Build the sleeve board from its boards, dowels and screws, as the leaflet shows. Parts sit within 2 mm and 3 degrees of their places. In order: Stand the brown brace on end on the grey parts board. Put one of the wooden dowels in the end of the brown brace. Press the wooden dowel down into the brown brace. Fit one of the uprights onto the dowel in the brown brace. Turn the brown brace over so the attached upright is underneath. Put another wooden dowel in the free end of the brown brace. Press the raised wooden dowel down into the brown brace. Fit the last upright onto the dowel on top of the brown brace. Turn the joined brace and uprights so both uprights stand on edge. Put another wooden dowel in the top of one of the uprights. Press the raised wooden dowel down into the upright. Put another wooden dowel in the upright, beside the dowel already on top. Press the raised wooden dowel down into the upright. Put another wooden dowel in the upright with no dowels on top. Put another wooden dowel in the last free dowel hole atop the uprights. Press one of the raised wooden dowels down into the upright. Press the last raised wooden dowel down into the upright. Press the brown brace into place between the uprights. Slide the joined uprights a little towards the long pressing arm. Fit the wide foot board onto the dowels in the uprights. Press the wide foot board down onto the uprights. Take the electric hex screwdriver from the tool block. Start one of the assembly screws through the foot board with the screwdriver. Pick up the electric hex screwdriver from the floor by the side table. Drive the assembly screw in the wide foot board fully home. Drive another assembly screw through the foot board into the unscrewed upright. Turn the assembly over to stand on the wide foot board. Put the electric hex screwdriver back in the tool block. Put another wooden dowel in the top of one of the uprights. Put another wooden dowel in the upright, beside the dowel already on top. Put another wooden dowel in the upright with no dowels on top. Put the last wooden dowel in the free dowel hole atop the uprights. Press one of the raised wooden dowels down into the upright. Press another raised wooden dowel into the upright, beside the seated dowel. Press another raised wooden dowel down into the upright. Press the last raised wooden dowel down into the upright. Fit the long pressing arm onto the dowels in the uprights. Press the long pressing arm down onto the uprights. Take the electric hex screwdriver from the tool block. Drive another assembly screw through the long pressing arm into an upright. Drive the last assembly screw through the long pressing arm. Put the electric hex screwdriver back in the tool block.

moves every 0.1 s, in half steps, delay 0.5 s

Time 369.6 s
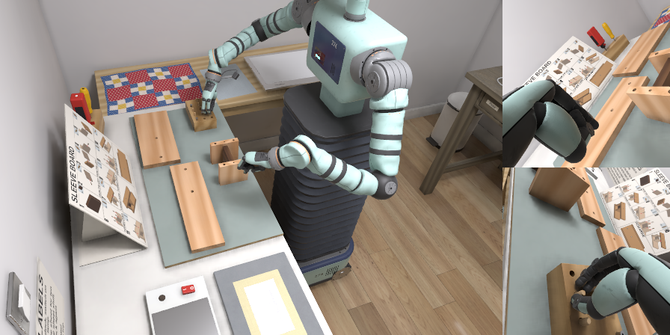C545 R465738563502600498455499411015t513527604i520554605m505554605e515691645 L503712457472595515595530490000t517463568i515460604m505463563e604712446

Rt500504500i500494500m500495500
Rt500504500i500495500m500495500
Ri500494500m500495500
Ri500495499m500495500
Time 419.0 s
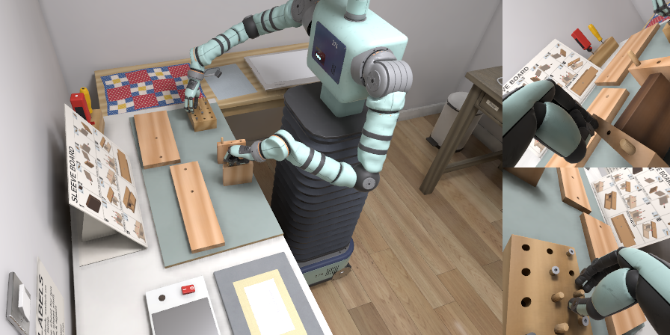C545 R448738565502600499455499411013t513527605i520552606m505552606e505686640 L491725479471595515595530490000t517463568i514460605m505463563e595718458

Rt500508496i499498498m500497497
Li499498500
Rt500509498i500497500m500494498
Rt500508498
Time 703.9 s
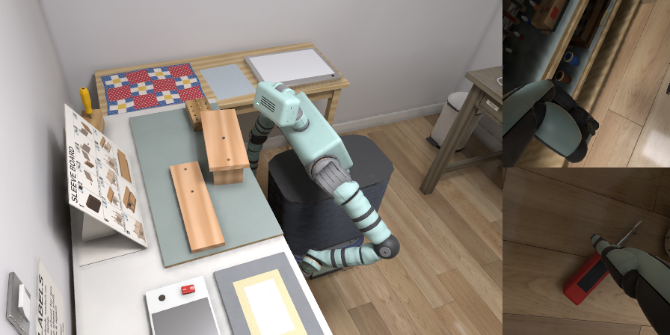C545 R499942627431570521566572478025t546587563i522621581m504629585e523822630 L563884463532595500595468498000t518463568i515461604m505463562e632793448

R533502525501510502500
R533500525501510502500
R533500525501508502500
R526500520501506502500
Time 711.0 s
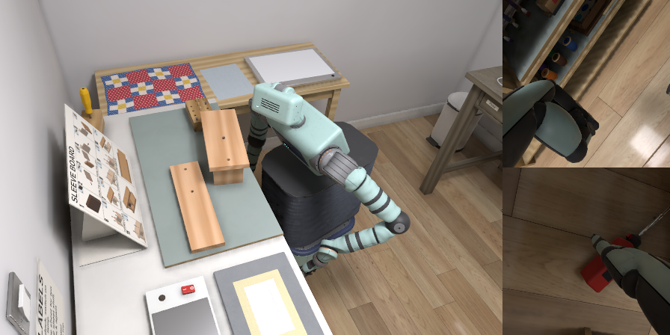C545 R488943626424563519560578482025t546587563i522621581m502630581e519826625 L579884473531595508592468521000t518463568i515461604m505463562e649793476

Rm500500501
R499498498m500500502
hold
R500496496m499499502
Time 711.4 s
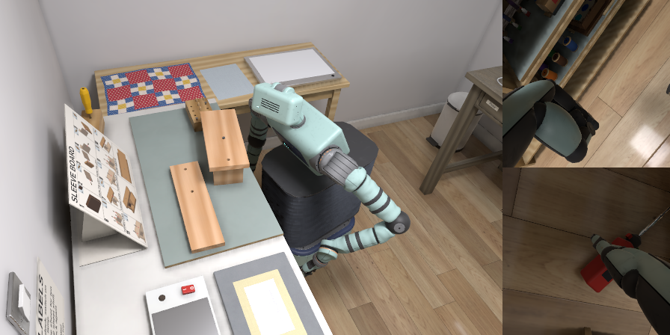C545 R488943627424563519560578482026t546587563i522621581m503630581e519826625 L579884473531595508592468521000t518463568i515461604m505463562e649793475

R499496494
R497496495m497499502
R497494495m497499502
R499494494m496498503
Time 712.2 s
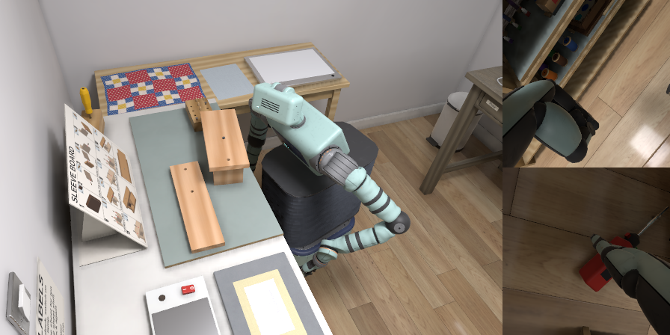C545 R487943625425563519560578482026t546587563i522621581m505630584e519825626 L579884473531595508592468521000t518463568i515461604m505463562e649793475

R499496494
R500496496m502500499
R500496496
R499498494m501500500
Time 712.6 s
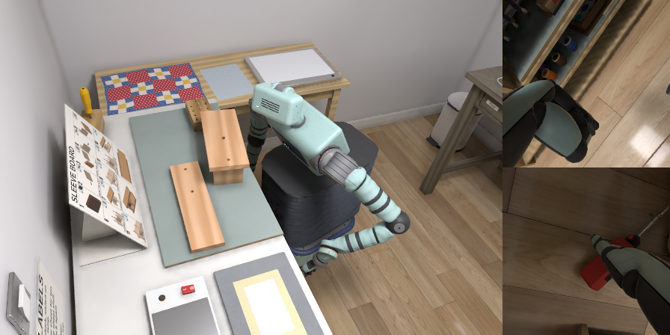C545 R487942623424563519560578482025t546587563i522621581m501628587e519825626 L579884473531595508592468521000t518463568i515461604m505463562e649793475

R499498494m501499500
R499496494m500503496
R499496494m500503496
R501496495
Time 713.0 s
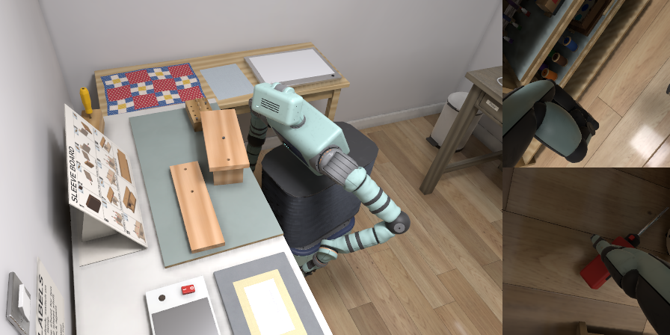C545 R487942622424563519560578482024t546587563i522621581m503626589e519825627 L579884473531595508592468521000t518463568i515461604m505463562e649793475

R500496493m500504495
R499498494m499504495
R499498494m499504494
R499498494m498504494
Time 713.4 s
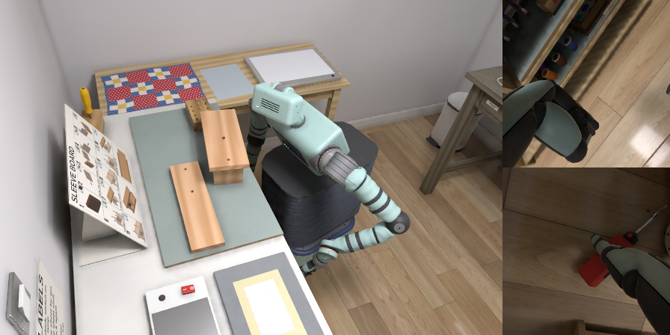C545 R486942621424563519560578482023t546587563i522621581m504625590e518825626 L579884473531595508592468521000t518463568i515461604m505463562e649793476

R499498494m498504493
R498498492m498504493
R498498492m498504493
R499498494m499503493
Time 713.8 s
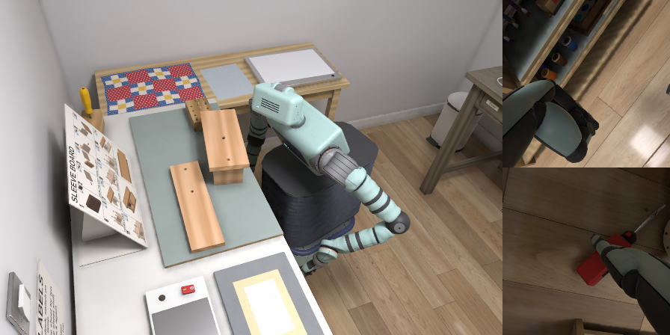C545 R486942620425563519560578482024t546587563i522621581m505626589e518825626 L579884473531595508592468521000t518463568i515461604m505463562e649793476

R499496494m500500499
R500496496m501499500
R498496497
R497498495m501500501
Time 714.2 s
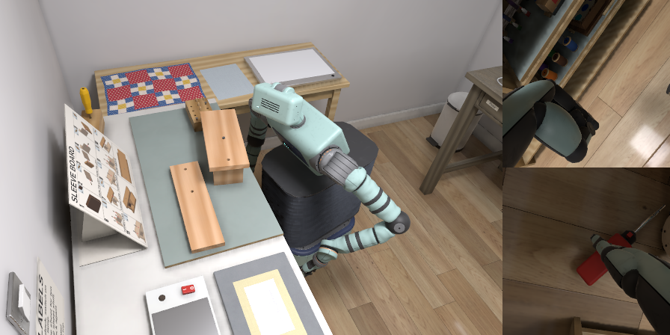C545 R486942618424563519560578482025t546587563i522621581m503628587e518826626 L579884473531595508592468521000t518463568i515461604m505463562e649793476

R499498494m500500501
R500498496
R500498496
R500498496
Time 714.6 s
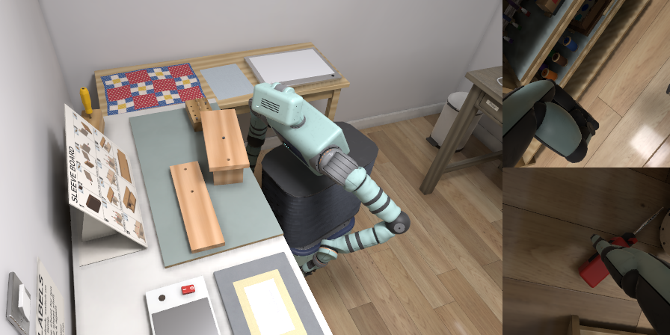C545 R486942617424563519560578482025t546587563i522621581m503629585e518826626 L579884473531595508592468521000t518463568i515461604m505463562e649793476

hold
R499498498
hold
hold
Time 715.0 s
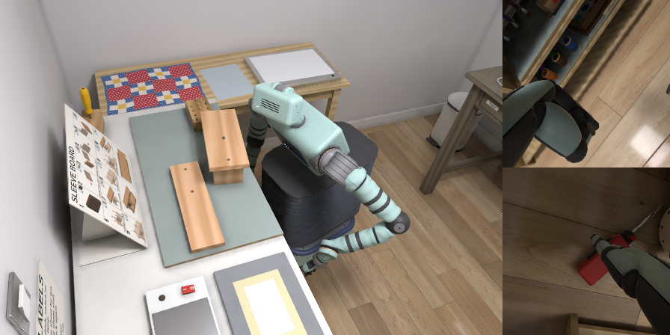C545 R485942615424563519560578482025t546587563i522621581m504629586e518826625 L579884473531595508592468521000t518463568i515461604m505463562e649793475

hold
hold
hold
hold
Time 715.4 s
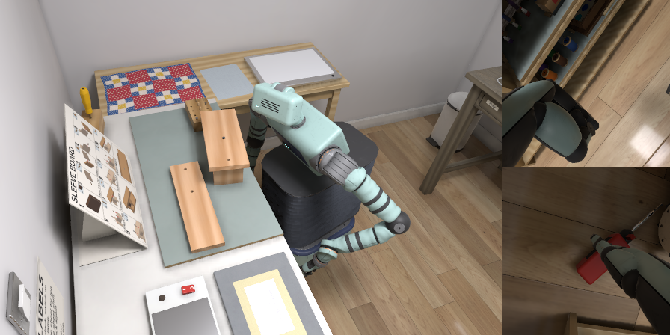C545 R485942615424563519560578482025t546587563i522621581m504629586e517826625 L579884473531595508592468521000t518463568i515461604m505463562e649793476

hold
R503496501
R506496499
R508498498500502500500
R509498495
R511496496
R511496496500502500500
R510498497
R511498498
R512498497
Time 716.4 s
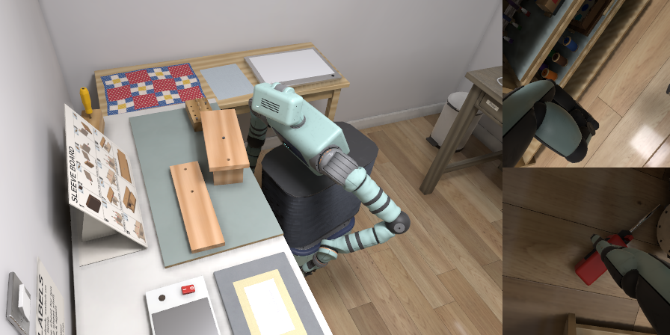C545 R487942614425563520560578482025t546587563i522621581m504629586e519826625 L579884473531595508592468521000t518463568i515461604m505463562e649793476

R511498496
R510498497
R511498498
R512498497
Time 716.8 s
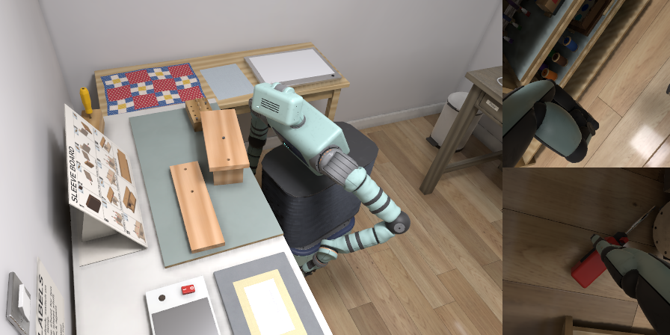C545 R489941614425563521560578481025t546587563i522621581m504629586e520826625 L579884473531595508592468521000t518463568i515461604m505463562e649793476

R512498497
R511498498
R510498497
R510498497
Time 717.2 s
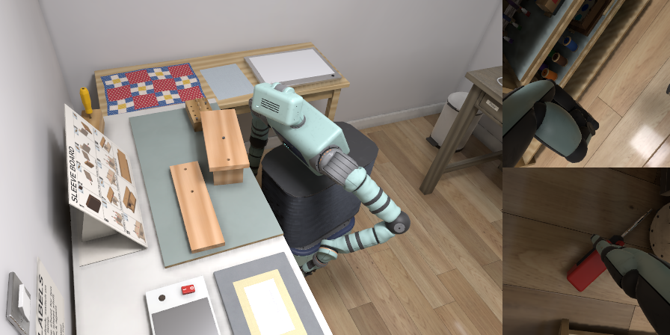C545 R491942613425563521560578481025t546587563i522621581m504629586e522826625 L579884473531595508592468521000t518463568i515461604m505463562e649793476

R508498498
R506498499
hold
Rm500500499
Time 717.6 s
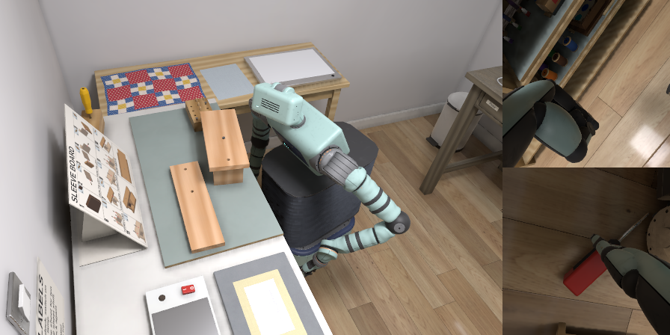C545 R494942613425563521560578481025t546587563i522621581m504629586e524826624 L579884473531595508592468521000t518463568i515461604m505463562e649793476

Rm500501499
Rm500500499
hold
hold
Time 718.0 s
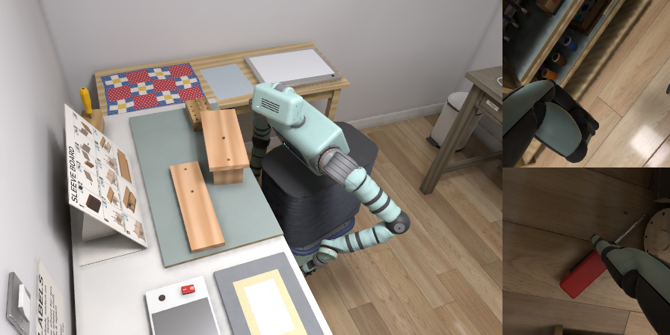C545 R495942612425563521560578481025t546587563i522621581m504628586e525826624 L579884473531595508592468521000t518463568i515461604m505463562e649793475

hold
Rm500501500
hold
R502500499
R502502496
R502502496
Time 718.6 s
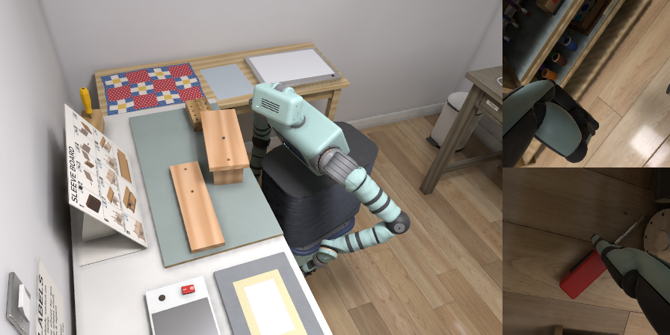C545 R495942612425563521560578481025t546587563i522621581m504628586e525826624 L579884473531595508592468521000t518463568i515461604m505463562e649793475

R505500497500502500500m500500499
R507498496m500500499
R505498497
R503498498m499503496
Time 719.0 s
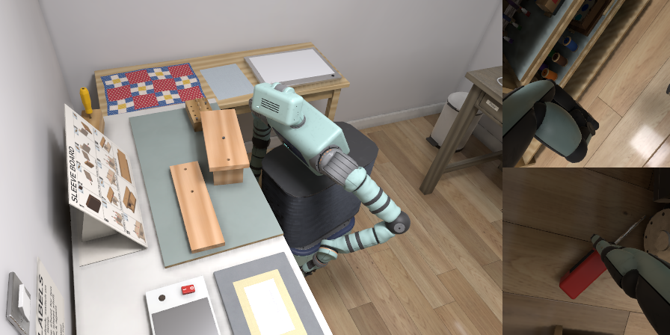C545 R495942612425563520560578481025t546587563i522621581m504628587e525826623 L579884473531595508592468521000t518463568i515461604m505463562e649793476

hold
Rm499504496
Rm500504496
hold
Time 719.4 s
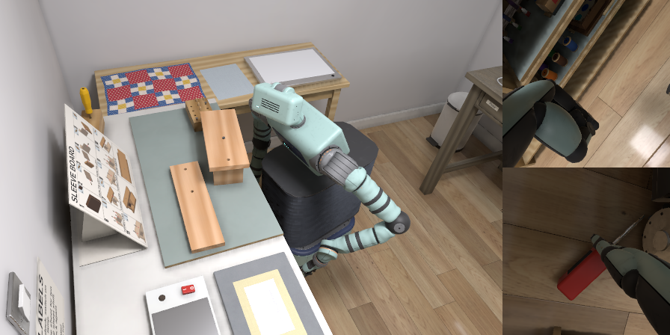C545 R496942611425562521559578481023t546587563i522621581m504625589e525827623 L579884473531595508592468521000t518463568i515461604m505463562e649793476

Rm500504496
hold
Rm500504495
Rm500504495
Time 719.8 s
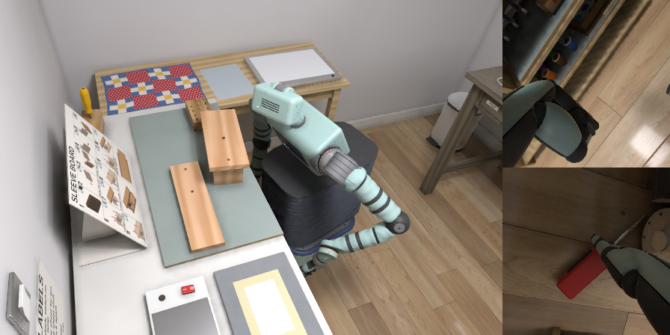C545 R496942611425563521560578481024t546587563i522621581m504627587e525827623 L579884473531595508592468521000t518463568i515461604m505463562e649793476

hold
hold
hold
hold
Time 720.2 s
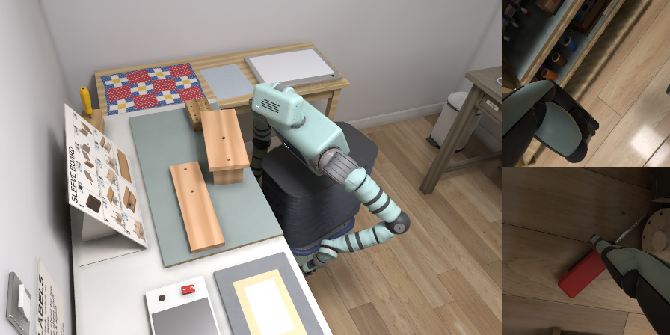C545 R496942611425562521559578481025t546587563i522621581m504628586e525827623 L579884473531595508592468521000t518463568i515461604m505463562e649793476

Rm500502498
B499501501
B497502501
Rm500501498 B495504500
Rm500500499 B495505499
R503498501m500501498 B494505499
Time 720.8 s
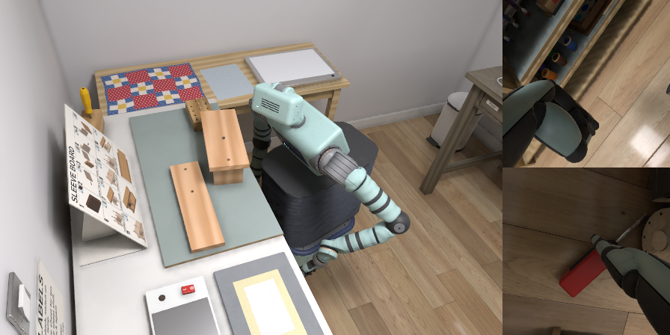C545 R496942611425562521559578481026t546587563i522621581m504630584e525827622 L579884473531595508592468521000t518463568i515461604m505463562e649793475

Rm500503496 B492506500
Rm500503496 B491507500
B491508500
B490508500
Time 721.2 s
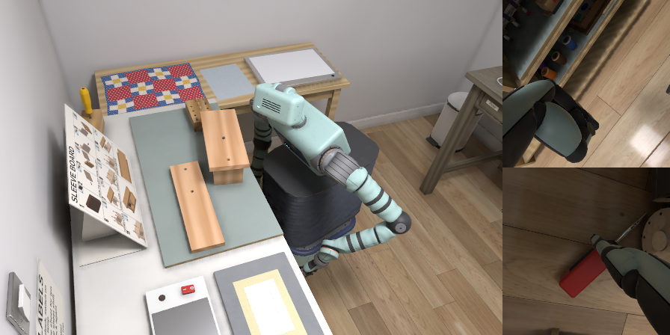C545 R498942611425562521559578481025t546587563i522621581m504629586e527826622 L581884473531595508592468521000t518463568i515461604m505463562e652793475

Rm500504496 B489509500
B489510500
Rm501503497 B489510499
B488510499
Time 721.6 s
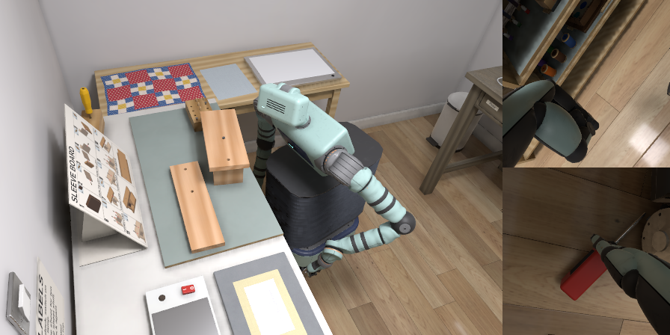C545 R503942611425562521559578481025t546587563i522621581m503628586e532827622 L585884473531595508592468521000t518463568i515461604m505463562e656793475

B488510500
B488510500
B487510500
B487510500
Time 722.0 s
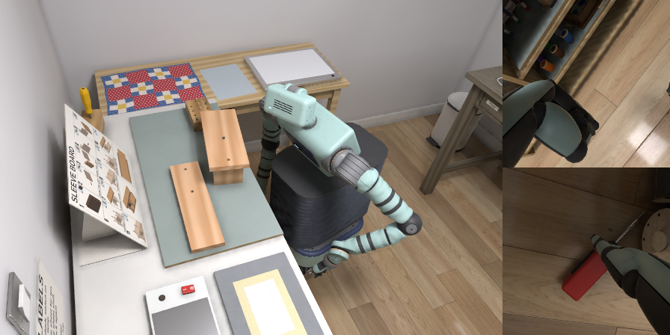C545 R509942610425562521559578481025t546587563i522621581m503629585e539827621 L592884472531595508592468521000t518463568i515461604m505463562e663793474

B488510499
Rm501502498 B489510499
B490509500
B490508500
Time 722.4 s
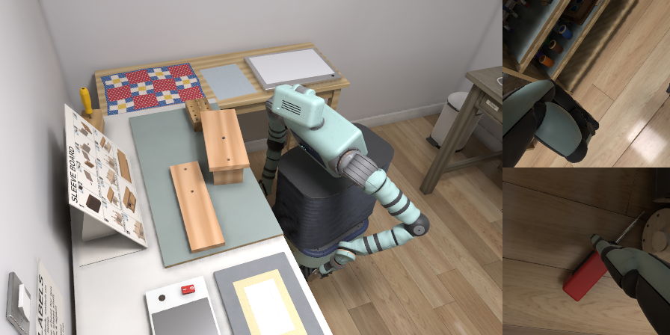C545 R516942609425562521559578481025t546587563i522621581m504629585e546827621 L599884471531595508592468521000t518463568i515461604m505463562e670793474

Rm500502497 B490508500
B492507500
B493506500
B494505500
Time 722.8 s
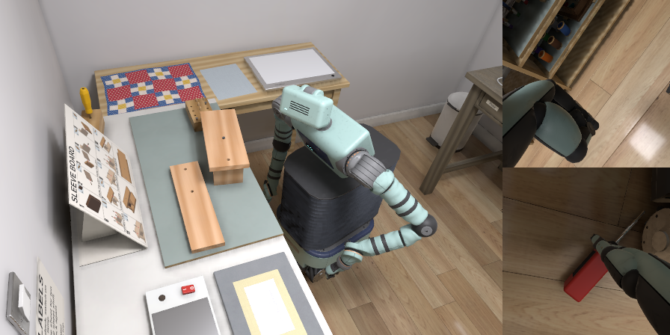C545 R523942609425562522559578481025t546587563i522621581m504629586e553827620 L605884471531595508592468521000t518463568i515461604m505463562e676793473

B495504500
B496504500
Rm500504494 B497503500
Rm500504493
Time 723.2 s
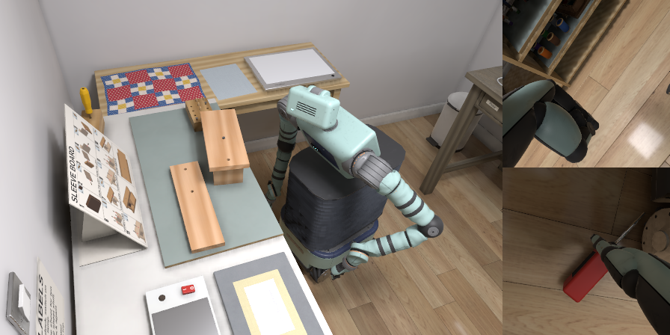C545 R529942608425562522559578481024t546587563i522621581m504627588e558827620 L611884470531595508592468521000t518463568i515461604m505463562e681793472

Rm500504493
Rm500505492
Rm500505492
Rm500505491
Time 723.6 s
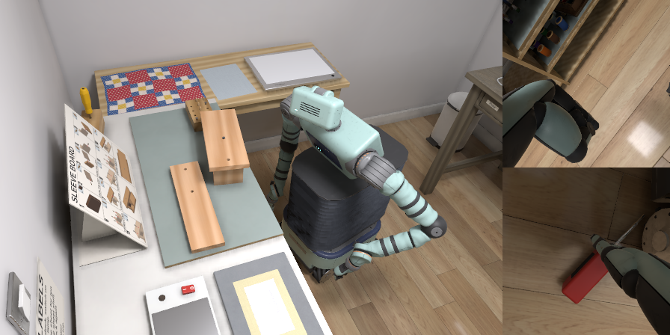C545 R531942608425562522559578481024t546587563i522621581m504627588e560827619 L613884470531595508592468521000t518463568i515461604m505463562e684793472

Rm500504491
Rm500504491
Rm500503492
hold
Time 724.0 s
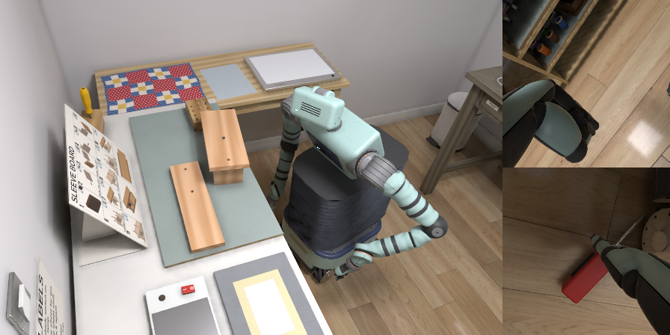C545 R531942608425562522559578481025t546587563i522621581m504628587e560827619 L613884470531595508592468521000t518463568i515461604m505463562e684793472

Rm500502496
Rm500503498
R500496500m500503499
R500494500m500502500
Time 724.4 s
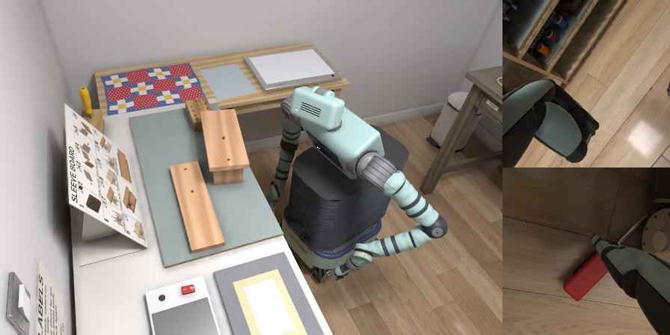C545 R531942608425562522559578481025t546587563i522621581m504630582e560827619 L613884470531595508592468521000t518463568i515461604m505463562e684793472

R500490500
R503484501m500501500
R508482498499500498500m500499503
R514490492498498497500m500498504
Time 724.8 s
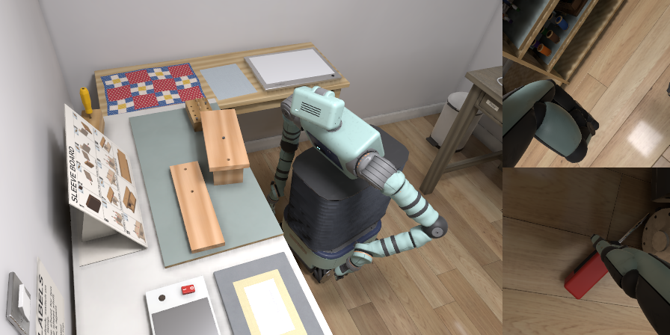C545 R531942608425562522559578481026t546587563i522621581m504631580e560826620 L613884470531595508592468521000t518463568i515461604m505463562e684793472

R520498491499498494500
R521500488499500494500m500497504
R521500488497500495500
R519500489498498497500
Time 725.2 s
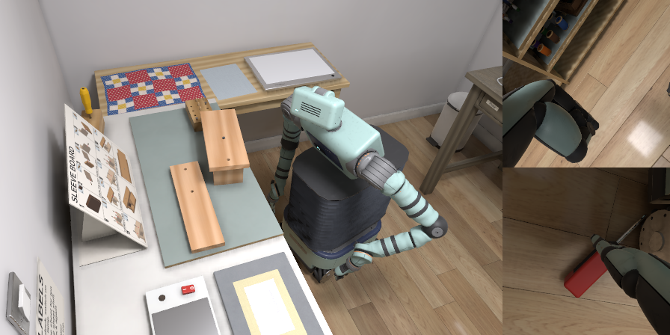C545 R532939607426563521560577480027t546587563i522621581m504632581e561825624 L613884470531595508592468521000t518463568i515461604m505463562e684793472

R519500489500498496500
R521500488499498494500
R519500489
R513500495498500497500
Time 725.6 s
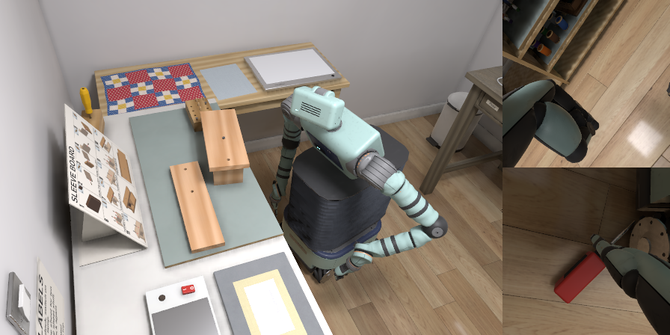C545 R537940605428567520564574480025t546587563i522621581m504629585e563825624 L613884470531595508592468521000t518463568i515461604m505463562e684793472

R508500498
R503498498
hold
hold
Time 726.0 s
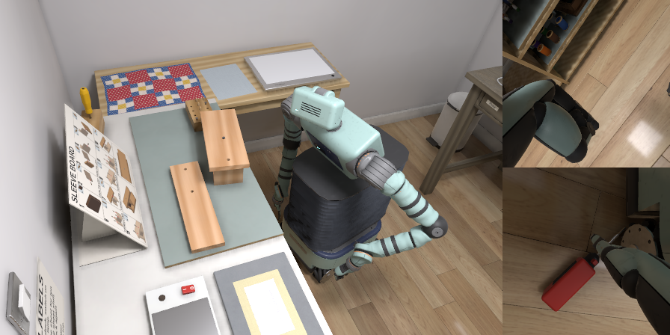C545 R541940602430569519566572480025t546587563i522621581m504629585e564825623 L613884470531595508592468521000t518463568i515461604m505463562e684793472

Ri500499500
Rt508495501i500498501
Rt524474512i498496503m500496503
Rt522444526i497496503m500490505
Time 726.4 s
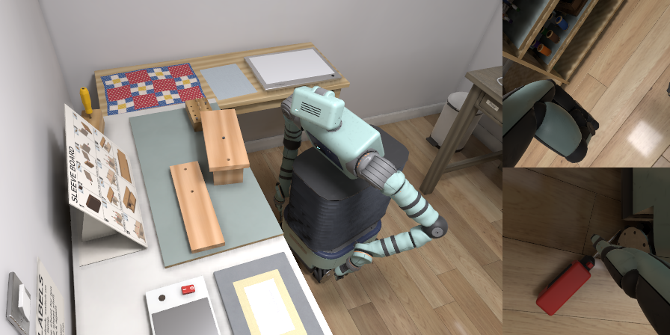C545 R542941602431570518567571480025t546587563i522621581m504629585e564825623 L613884470531595508592468521000t518463568i515461604m505463562e684793472

Rt498418533i496494504m500485505
Rt458409521i497496501m500487502
Rt445430505i499499499
Rt456457492i500500498
Ri500499500
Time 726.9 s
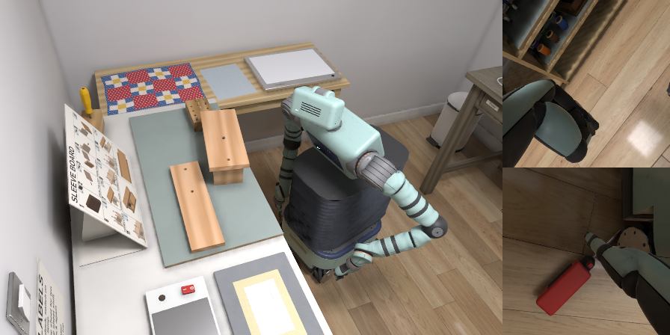C545 R542941602431570518567571480040t566567573i520616587m504624589e564825623 L613884470531595508592468521000t518463568i515461604m505463562e684793472

Rt496492494
Rt498497497
Rt498499498
R500502500
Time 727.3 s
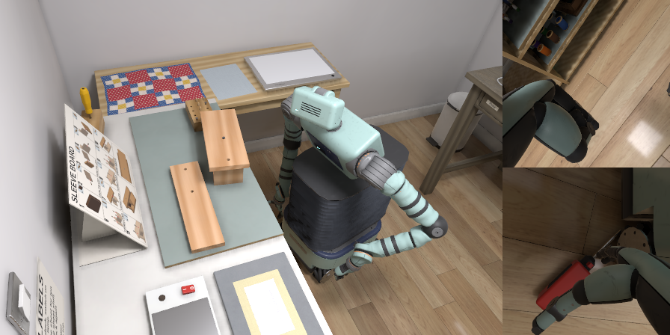C545 R542941602431570518567571480081t517474593i518612589m504611591e564825623 L613884470531595508592468521000t518463568i515461604m505463562e684793472

R497504499499500498500
R496506500
R497510502501502497500
R497510502500502496500
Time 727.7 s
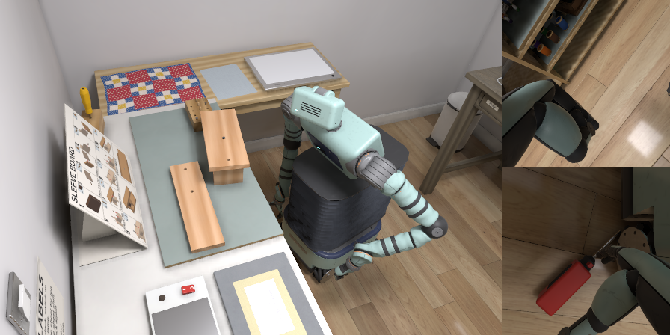C545 R542941602431570518567571480081t514469589i518610590m504611591e564825623 L613884470531595508592468521000t518463568i515461604m505463562e684793472

R496508500
R497510499498500497500
R498512501
R497510502501500497500
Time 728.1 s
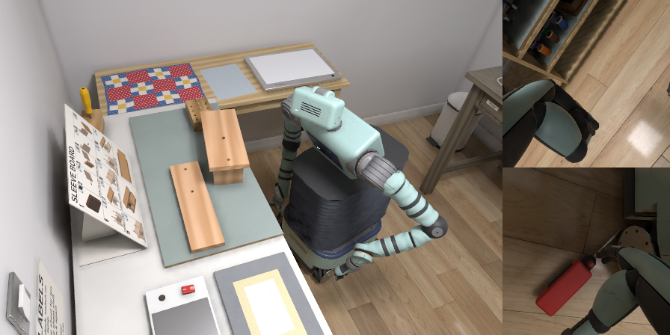C545 R541943602432571519568571479081t513469589i518610590m504611591e562826620 L613884470531595508592468521000t518463568i515461604m505463562e684793472

R496510500
R497508502499502498500
R494506501
R490504503
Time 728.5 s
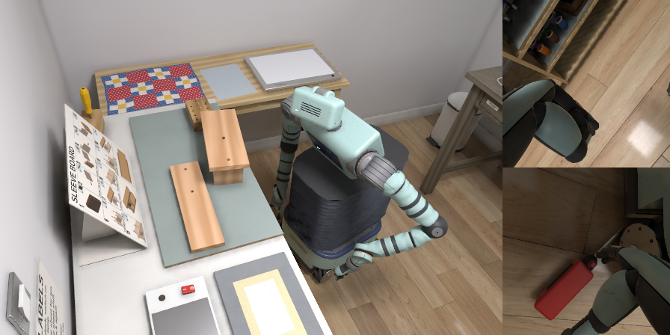C545 R541945602434573518569569479081t512469589i518610590m504611591e559827617 L613884470531595508592468521000t518463568i515461604m505463562e684793472

R489502502
R492498502
R494496501m500499500
R494494501i500499500
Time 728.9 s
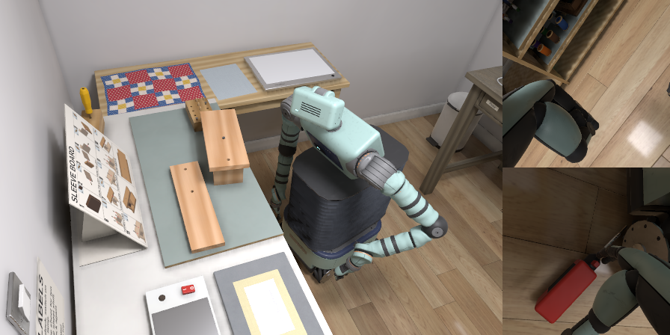C545 R539948603435573518570568478081t512469589i518610590m504611591e557828613 L613884470531595508592468521000t518463568i515461604m505463562e684793472

R494492501m500498501
R493488504
R490484506m500498501
R486480504i499498501
